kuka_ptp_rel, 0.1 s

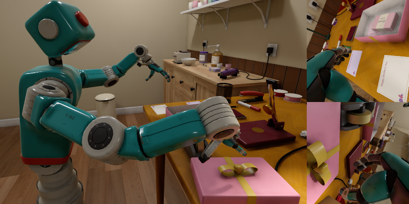R joints 79 49 -30 50 89 -76 -111, 501 -313 103, 69 -13 -71, 13 99 -6, 36, tips 10 8 82, 15 54 83, 4 54 82, -6 27 43, -14 26 39. L joints 81 47 -33 82 73 -92 -8, 447 220 141, 1 0 -100, -86 50 -1, 63, tips 10 23 71, 13 -85 72, 3 -85 73, -9 -86 70, -20 -81 57. Torso joints 194. Camera 224 -643 354, 21 92 -33, 97 -23 -2

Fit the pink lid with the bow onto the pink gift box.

R: PTP_REL {A1 -1.22, A2 0.31, A3 0.37, A4 0.24, A5 0.20, A6 0.89, A7 -0.91}
R: GRIP(32.3)
L: GRIP(63.3)
